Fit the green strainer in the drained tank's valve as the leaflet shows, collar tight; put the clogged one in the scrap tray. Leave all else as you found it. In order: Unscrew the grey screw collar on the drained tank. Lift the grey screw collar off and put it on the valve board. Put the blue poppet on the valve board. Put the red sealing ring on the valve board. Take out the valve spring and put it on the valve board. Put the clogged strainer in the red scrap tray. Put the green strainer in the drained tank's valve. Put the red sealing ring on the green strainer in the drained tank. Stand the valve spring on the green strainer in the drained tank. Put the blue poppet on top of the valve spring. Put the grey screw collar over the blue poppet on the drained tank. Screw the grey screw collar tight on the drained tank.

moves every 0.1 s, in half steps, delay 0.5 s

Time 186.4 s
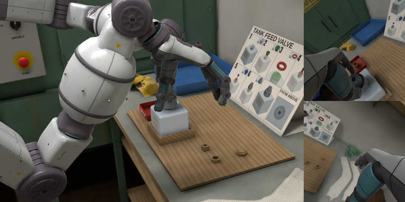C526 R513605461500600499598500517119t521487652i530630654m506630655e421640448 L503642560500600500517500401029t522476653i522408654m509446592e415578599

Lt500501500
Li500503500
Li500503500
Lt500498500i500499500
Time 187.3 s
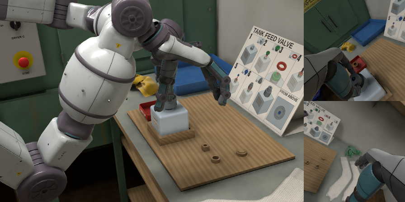C526 R513605461500600499598500517119t521487652i530630654m506630655e421640449 L503642560500600500517500401020t521472653i523416654m509446592e415578599

L500500502498570500500m500500496
L500502502498584498500m500500496
L500502500498598498500e412454543
L502502500496606498500m500500496
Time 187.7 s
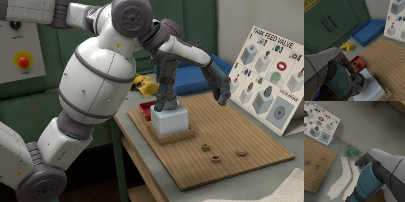C526 R513605461500600499598500517119t521487652i530630654m506630655e421640448 L503642560500600501515500401016t522468653i523417654m509447589e415578599

L502502500496610498500
L500502500496606498500e410452531
L500502500496594496500m500499498
L502502500494582498500
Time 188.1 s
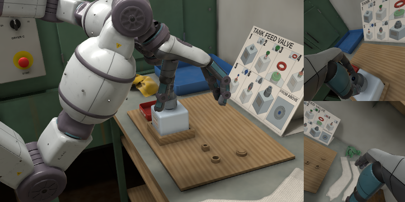C526 R513605461500600499598500517119t521487652i530630654m506630655e421640448 L504642560500600501468501405015t521467653i523417654m509446584e405571605

L502502500494572498500
L502502498494564498500e486474505
L500502500496558500500
L502502500496554500500
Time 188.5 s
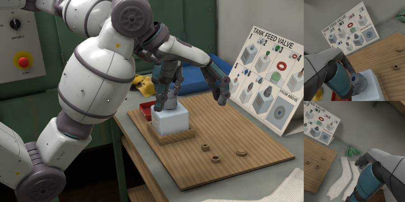C526 R513605461500600499598500517119t521487652i530630654m506630655e421639448 L504642560499600502410500456016t521468653i523417654m509446580e387561612

L502502500496554500500
L502502500498554500500
L502502498498554500500
L502502498498554500500
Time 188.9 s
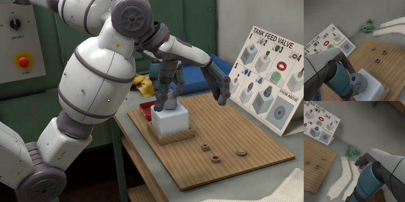C526 R513605461500600499598500517119t521487652i530630654m506630655e421639448 L504642560500600501401500510016t521468653i523417654m509445579e380556614

L502502498498558502500
L502502498498568502500e539536488
L500502496498570500500t501491498i501508498m500499500
L500502496498558502500t500498500i500502500m500499500
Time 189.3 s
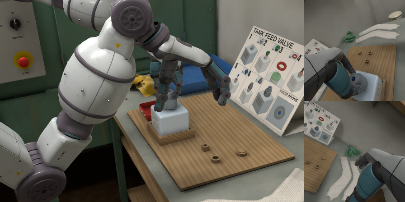C526 R513605461500600499598500517119t521487652i530630654m506630655e421639448 L504643560500600501413500549016t521468653i523417654m509445579e382554614

L502500498498540502500t500501500i500499500m500501500
L500500498498520502500m500501500
Lt499500500i500499500
Lt499500500i500499500
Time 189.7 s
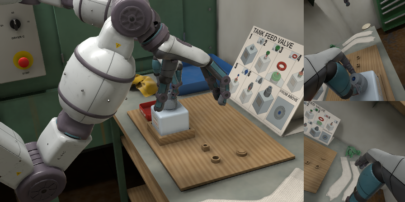C526 R513605461500600499598500517119t521487652i530630654m506630655e421640448 L505643560501600500442500582016t522468653i523418654m509445579e388558613

L500502500500492502500t499503500i499496500
L500502500500474502500t500507499i499492500m500500505
L500502500502454500500t500508499m500500507
L500500502502440500500t500505500i499495500m500500507
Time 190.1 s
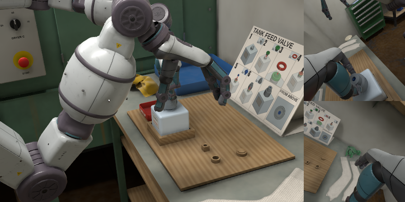C526 R514605461500600499598500517119t521487652i530630654m506630655e421640448 L505643560501600499470501595019t522470653i523416654m509445579e394562611

L498498500500434500500t500501500m499500508
L498498500500434498500i500499500m499500507e460476510
L500500502500440498500t500499500
L500498500500444498500
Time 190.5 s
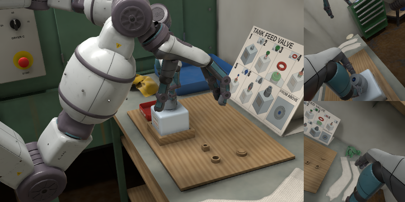C526 R514605461500600499598500517119t521487652i530630654m506630655e421640448 L505643560499600499462500593024t521474653i522412655m509446580e393562611

L500500500500444498500
L500500500502442498500
L500500500502442500500m500500501
L500500500502444500500
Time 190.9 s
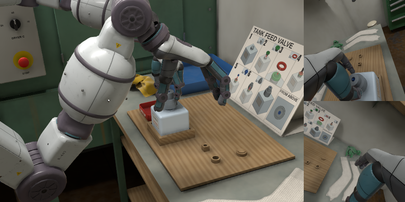C526 R513605461500600499598500517119t521487652i530630654m506630655e421639448 L504643560499600500425499566031t521478653i522407655m508446591e384558613

L500498502502442498500
L498500502502432500500
L500498502502422500500
L500500500504412500500
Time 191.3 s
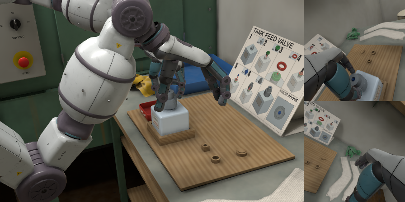C526 R513605461500600499598500517119t521487652i530630654m506630655e421639448 L505643560499600499404500529031t521478653i522407655m508446592e380557614

L500500500504402502500e573544478
L500500500504394502500
L500498500506390502500
L500500498506394504500e602552452
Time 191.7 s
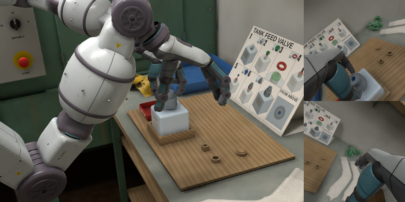C526 R513605461500600499598500517119t521487652i530630654m506630655e421639448 L504643560500600499401499484031t521478653i522407655m508446593e381560614

L500500498504406504500
L500498498504422504500e572534460
L496502498504442506500e557516471
L498500498504462504500e541500482
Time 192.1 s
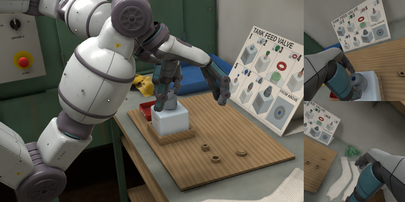C526 R513605461500600499598500517119t521487652i530630654m506630655e421640448 L504643561501600498436499424031t521478653i522407655m508446593e394568610

L500498500502482502500
L500500500
hold
L500500500500500502500
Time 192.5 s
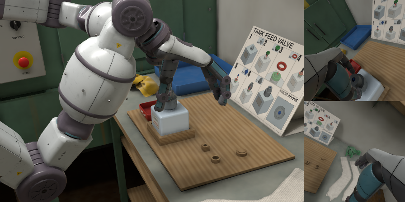C526 R514605461500600499598500517119t521487652i530630654m506630655e421639448 L504643560502600499500499400031t521478653i522407655m508446593e410578601

L500500500t500497500i500502500
Lt500495500i500505500
hold
Lt500496500i501505500
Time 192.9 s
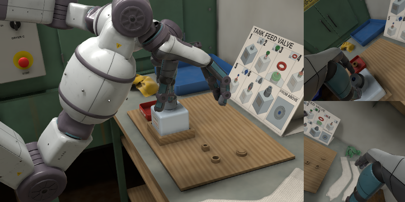C526 R513605461500600499598500517119t521487652i530630654m506630655e421640448 L503643560501600500517500401031t521478653i522407655m508446593e415578599

Lt500497500i501505500
Lt500497500
Lt500501500i500504500
Li500504500
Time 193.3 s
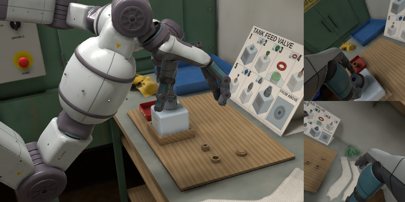C526 R513605461500600499598500517119t521487652i530630654m506630655e421640448 L503643560500600500517500401028t522475653i522408655m508446593e415578599

Li500504500
Lt500499500i499500500
Lt500494499i500504499m500500499
Lt500490498i501508498m500500496
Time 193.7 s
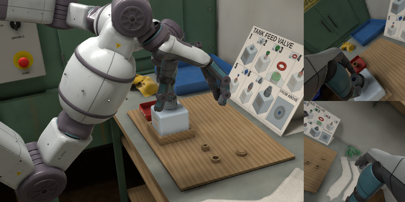C526 R513605461500600499598500517119t521487652i530630654m506630655e421640448 L503643560500600500517500401021t522472653i523414655m508446593e416578598

L500502500500508500500t501487498i502512497
L500500500500528500500m500500496
L500500500500552500500t501488498i502512497m500500496
L500502500498572498500t501487498i502513497m500500496e446462535
L502502500498586498500m500500496
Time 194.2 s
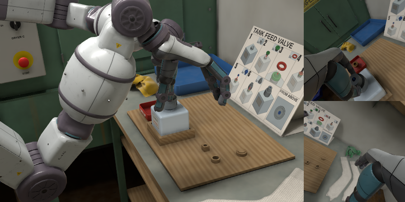C526 R513605461500600499598500517119t521487652i530630654m506630655e421640448 L503643560500600500517500401019t522471653i523418655m508446592e415578599

L502502500498598498500m500500496
L500502500496606498500e402450541
L500502500496610498500m500500496
L500502500496606498500
